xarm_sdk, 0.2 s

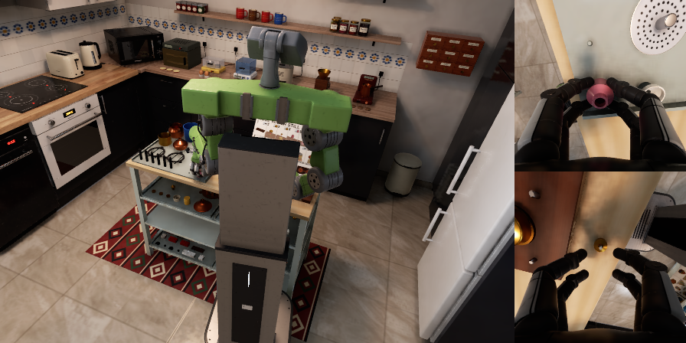R 345 47 51, -1 0 -100, -99 -16 1, 37, tips 18 -26 147, 18 27 147, -18 27 147, -18 -27 147. L 439 407 29, 0 0 -100, 94 -35 0, 16, tips 18 16 146, 18 -17 146, -18 -17 146, -18 17 146. Base. Camera -989 -100 1109, 81 10 -58, 17 -98 6
right.set_servo_cartesian([344.9, 46.7, 50.8, 179.4, 0.0, -80.7])
right.set_gripper_position(249)
right.move_thumb(18.4, -26.3, 146.7)
right.move_index(18.4, 26.7, 146.7)
right.move_middle(-18.4, 26.8, 146.5)
right.move_ring(-18.4, -27.0, 146.7)
left.set_servo_cartesian([439.1, 407.1, 29.3, 180.0, -0.1, 69.4])
left.set_gripper_position(111)
left.move_thumb(18.3, 15.9, 145.8)
left.move_index(18.4, -16.6, 145.7)
left.move_middle(-18.4, -16.8, 145.8)
left.move_ring(-18.4, 16.7, 145.6)
base.move(0.0, 0.0, 0.0)

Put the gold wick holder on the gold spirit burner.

right.set_servo_cartesian([344.4, 46.9, 45.2, 180.0, -0.1, -80.5])
right.set_gripper_position(242)
right.move_thumb(18.4, -25.6, 146.9)
right.move_index(18.4, 26.1, 146.8)
right.move_middle(-18.4, 26.2, 146.5)
right.move_ring(-18.4, -26.1, 146.9)
left.set_servo_cartesian([438.9, 407.2, 29.4, 180.0, -0.1, 69.4])
left.set_gripper_position(11)
left.move_thumb(17.2, 8.6, 143.4)
left.move_index(20.4, -3.5, 140.5)
left.move_middle(-16.4, -4.0, 141.5)
left.move_ring(-16.4, 2.6, 140.3)
base.move(-0.1, 0.0, 0.0)
